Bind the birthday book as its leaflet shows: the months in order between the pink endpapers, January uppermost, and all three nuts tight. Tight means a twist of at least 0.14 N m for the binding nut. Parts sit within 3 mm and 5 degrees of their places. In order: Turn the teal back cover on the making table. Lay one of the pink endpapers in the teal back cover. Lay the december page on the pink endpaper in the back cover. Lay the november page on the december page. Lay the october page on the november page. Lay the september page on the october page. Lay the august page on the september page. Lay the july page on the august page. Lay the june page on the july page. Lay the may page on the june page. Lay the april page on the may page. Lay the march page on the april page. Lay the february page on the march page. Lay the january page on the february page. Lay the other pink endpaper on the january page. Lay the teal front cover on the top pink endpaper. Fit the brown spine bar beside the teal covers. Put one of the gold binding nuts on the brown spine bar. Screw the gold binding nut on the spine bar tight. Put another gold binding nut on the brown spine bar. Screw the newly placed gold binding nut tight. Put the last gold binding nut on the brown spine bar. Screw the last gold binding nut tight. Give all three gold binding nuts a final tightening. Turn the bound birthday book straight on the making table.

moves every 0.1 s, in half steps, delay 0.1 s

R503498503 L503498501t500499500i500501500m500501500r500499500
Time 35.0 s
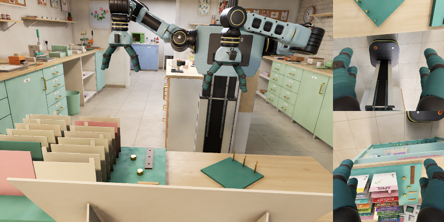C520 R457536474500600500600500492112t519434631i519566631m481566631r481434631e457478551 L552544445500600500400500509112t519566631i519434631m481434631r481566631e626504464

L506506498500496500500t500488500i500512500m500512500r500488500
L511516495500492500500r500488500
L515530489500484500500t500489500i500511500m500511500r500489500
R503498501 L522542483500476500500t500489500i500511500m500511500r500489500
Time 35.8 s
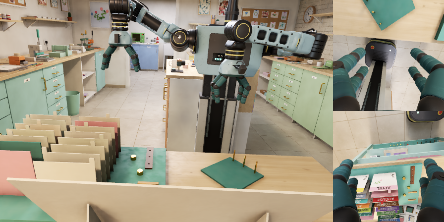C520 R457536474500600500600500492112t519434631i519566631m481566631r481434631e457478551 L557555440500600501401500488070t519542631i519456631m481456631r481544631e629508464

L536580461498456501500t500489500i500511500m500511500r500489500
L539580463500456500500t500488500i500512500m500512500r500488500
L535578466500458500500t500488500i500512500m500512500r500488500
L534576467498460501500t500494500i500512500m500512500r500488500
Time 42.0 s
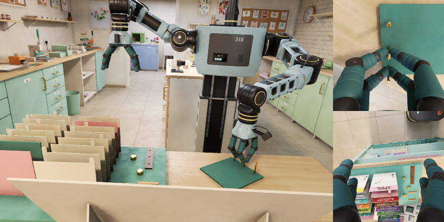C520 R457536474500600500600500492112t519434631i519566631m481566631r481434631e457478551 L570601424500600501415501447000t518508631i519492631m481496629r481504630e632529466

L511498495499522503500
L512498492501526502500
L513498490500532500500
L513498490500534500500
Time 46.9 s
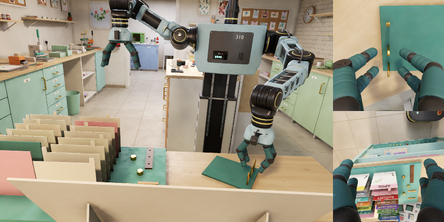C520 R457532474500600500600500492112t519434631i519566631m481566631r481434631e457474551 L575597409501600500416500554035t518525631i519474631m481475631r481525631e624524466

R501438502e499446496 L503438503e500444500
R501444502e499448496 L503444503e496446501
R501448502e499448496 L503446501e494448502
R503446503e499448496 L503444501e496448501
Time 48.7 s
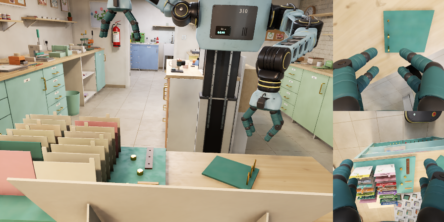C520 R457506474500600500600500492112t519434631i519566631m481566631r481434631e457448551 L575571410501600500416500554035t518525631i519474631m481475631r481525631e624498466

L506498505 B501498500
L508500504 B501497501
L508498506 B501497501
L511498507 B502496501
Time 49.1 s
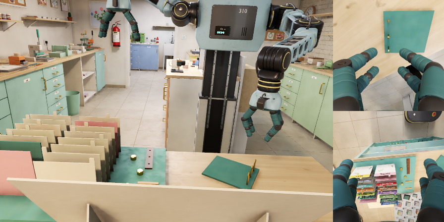C520 R456506474500600500600500492112t519434631i519566631m481566631r481434631e456448550 L575571409501600500416500554035t518525631i519474631m481475631r481525631e624498466

L513498508 B502495500
L513498508 B503495501
L513498508500502500500 B503495501
L515498508 B503494501
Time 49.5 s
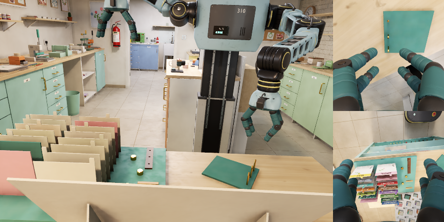C520 R454506473500600500600500492112t519434631i519566631m481566631r481434631e454448549 L575571410501600500416500554035t518525631i519474631m481475631r481525631e625498465

L518498509 B503493501
L518498511 B504493501
L518498511 B504492501
L522500510 B504491501
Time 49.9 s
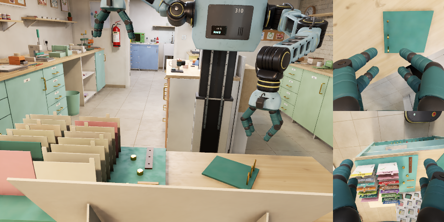C520 R452506471500600500600500492112t519434631i519566631m481566631r481434631e451448548 L575571410501600500416501554035t518525631i519474631m481475631r481525631e626498464

L522498510 B504491502
L523498512 B505491502
L525498513501502502500 B505490502
L527500513 B505489502
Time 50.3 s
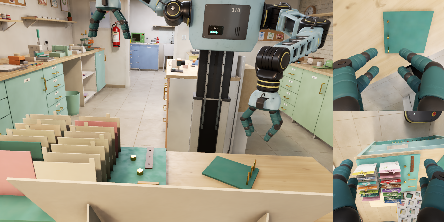C520 R448506469500600500600500493112t519434631i519566631m481566631r481434631e448448546 L574571409501600500416500554035t518525631i519474631m481475631r481525631e628498462

L525500513 B505489502
L526498515 B506489502
L528498514 B506488502
L529498514 B506488502
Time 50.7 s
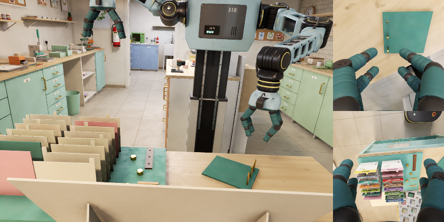C520 R444506466500600500600500493112t519434631i519566631m481566631r481434631e443448543 L574571410500600500416500554035t518525631i519474631m481475631r481525631e629497461

L529498514500502500500 B506487502
L532498515 B507487502
L533500517 B507486502
L533500517 B507486502
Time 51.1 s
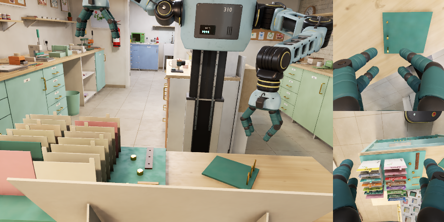C520 R439506464500600500600500494112t519434631i519566631m481566631r481434631e437448540 L574571409500600500416500554035t518525631i519474631m481475631r481525631e629497460

L534500516 B507486502
L533498517502502499500 B507486503
L535498518 B507485503
L535500518 B507485503
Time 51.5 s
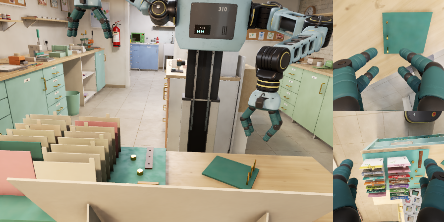C520 R433506460500600500600500495112t519434631i519566631m481566631r481434631e431448537 L574571409500600500416500554035t518525631i519474631m481475631r481525631e630497460

L535500518 B507485502
L535500518500502500500 B508485502
L537498518 B508484503
L537498518 B508484503
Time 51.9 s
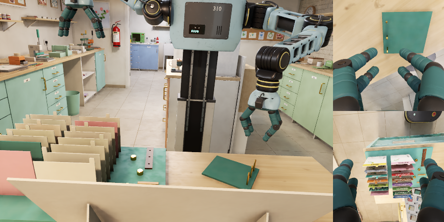C520 R427506456500600500600500495112t519434631i519566631m481566631r481434631e424448533 L574571410500600500416500554035t518525631i519474631m481475631r481525631e629496459

L537498518 B508484503
L537500518 B508484502
L539500517500502500500 B508484503
L537500518 B508484503
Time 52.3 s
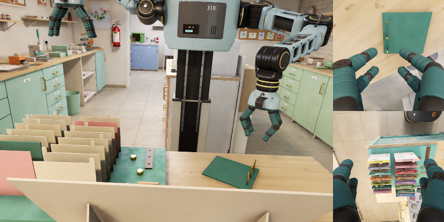C520 R420506452500600500600500496112t519434631i519566631m481566631r481434631e418448529 L574571409500600500416500554035t518525631i519474631m481475631r481525631e629495460

L538498520 B508484503
L538500520 B508484502
L538500520502502499500 B508484503
L537500518 B508484503
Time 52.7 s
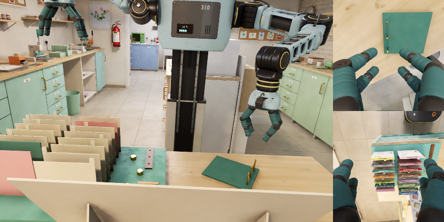C520 R414506448500600500600500497112t519434631i519566631m481566631r481434631e411448525 L574571409500600500416500554035t518525631i519474631m481475631r481525631e628495461

L537498518 B508484503
L537498518 B507484502
L537498518500502500500 B507484502
L536500520 B508484503
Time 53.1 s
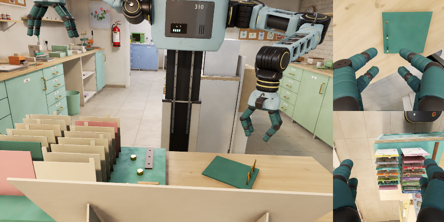C520 R409506444500600500600500498112t519434631i519566631m481566631r481434631e404448521 L574571409500600500416500554035t518525631i519474631m481475631r481525631e626494462

L535500518 B508485503
L534500516 B508485503
L536500516 B507485502
L537500518500502500500 B507485502
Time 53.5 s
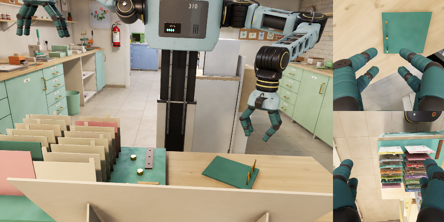C520 R402506440500600500600500499112t519434631i519566631m481566631r481434631e397448516 L574571409500600500416500554035t518525631i519474631m481475631r481525631e624493463

L533498519 B507485503
L533498519 B507485503
L533500517 B507486502
L532500515 B507487502
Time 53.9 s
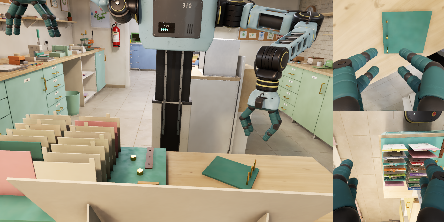C520 R397506437500600500600500499112t519434631i519566631m481566631r481434631e391448513 L574571410500600500416500554035t518525631i519474631m481475631r481525631e622493465

L532500515500502500500 B507487502
L530500516 B506487502
L528500516 B506487502
L528498514 B506488503
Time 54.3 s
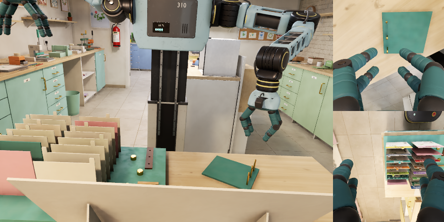C520 R392506433500600500600500500112t519434631i519566631m481566631r481434631e385448509 L574571410500600500416500554035t518525631i519474631m481475631r481525631e619492467

L526498515 B506488502
L527500513 B506489502
L525500513 B505489502
L525500513500502500500 B505490502
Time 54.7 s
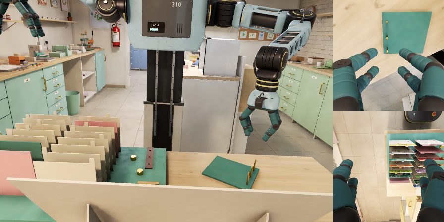C520 R387506430500600500600500500112t519434631i519566631m481566631r481434631e380448506 L574571410500600500416500554035t518525631i519474631m481475631r481525631e617491468

L523498514 B505490501
L523498512 B505491501
L520500511 B504491502
L519500509 B504492502
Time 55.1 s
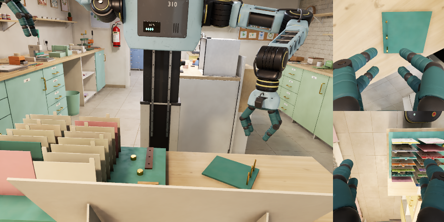C520 R383506427500600500600500501112t519434631i519566631m481566631r481434631e376448503 L574571410500600500416500554035t518525631i519474631m481475631r481525631e615491470

L518500509 B504492501
L518498509 B504493501
L516500510500502500500 B503494501
L515500508 B503494501
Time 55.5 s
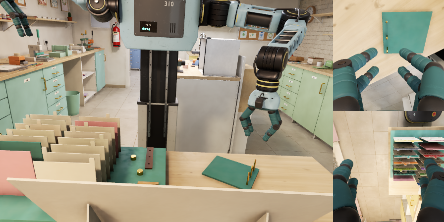C520 R381506425500600500600500501112t519434631i519566631m481566631r481434631e373448501 L574571410500600500416500554035t518525631i519474631m481475631r481525631e613490471

L515500508 B502495501
L511498507 B502495501
L509498508 B502496501
L508498506 B502496501
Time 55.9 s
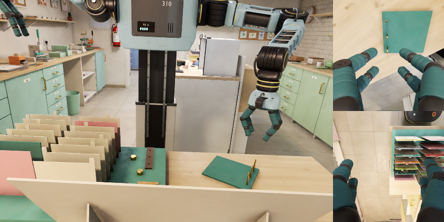C520 R379506424500600500600500502112t519434631i519566631m481566631r481434631e371448499 L574571410500600500416500554035t518525631i519474631m481475631r481525631e612490472

L508500504
L508500504 B501498500
hold
hold
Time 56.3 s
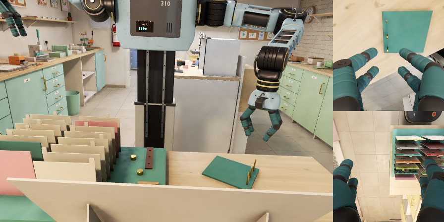C520 R378506423500600500600500502112t519434631i519566631m481566631r481434631e370448499 L574571410500600500416500554035t518525631i519474631m481475631r481525631e611490472

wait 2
Re495510497
Re480542496
Re465576490
Re459602483
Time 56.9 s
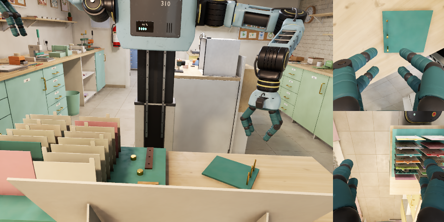C520 R378506423500600500600500502112t519434631i519566631m481566631r481434631e369450498 L574571410500600500416500554035t518525631i519474631m481475631r481525631e611490473

Re464608478
Re473600475
Re483584474
Re490564476
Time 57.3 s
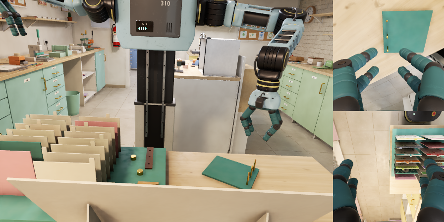C520 R377506423500600500600500502112t519434631i519566631m481566631r481434631e363466496 L574571410500600500416500554035t518525631i519474631m481475631r481525631e611490472

Re494548481
hold
Re496522489
hold
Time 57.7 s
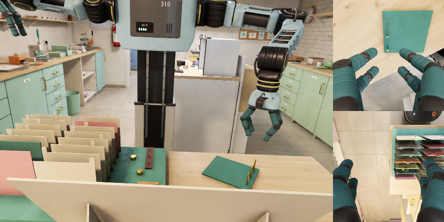C520 R378506423500600500600500502112t519434631i519566631m481566631r481434631e361475493 L574571410500600500416500554035t518525631i519474631m481475631r481525631e611490473

Rt500502500i500498500m500498500r500502500e497514490 Lt500503500i500498500m500498500r500503500
R503504497500496500500t500512500i500488500m500488500r500512500 L501498502498500501500t500515500i500486500m500486500r500514500
R507510489499490498500 Lt500526500i500475500m500474500r500526500
R511520482499482498500t500511500i500489500m500489500r500511500 L503498503497500503500t500534500i500466500m500465500r500535500
